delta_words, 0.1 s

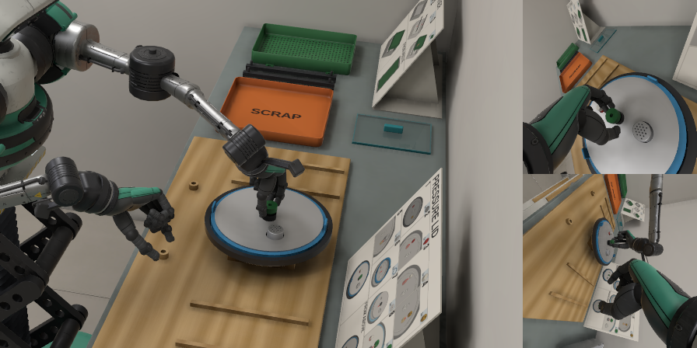R -117 932 1190, 60 76 -23, 37 -1 93, 24, tips 15 20 124, 15 74 126, 6 43 74, -10 40 66, -21 40 59. L 77 1032 1462, -1 100 0, -44 0 -90, 35, tips 15 -22 124, 24 -72 125, 7 -71 125, -10 -40 66, -22 -39 59. Base. Camera 1149, 3 55 84, 100 -6 0

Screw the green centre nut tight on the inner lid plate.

R right 0 open 1t500500500i500500500m500501500r500500499l500500499 L away 1 cw 3 close 8t500496500i500504500m500505500r500500500l501500499
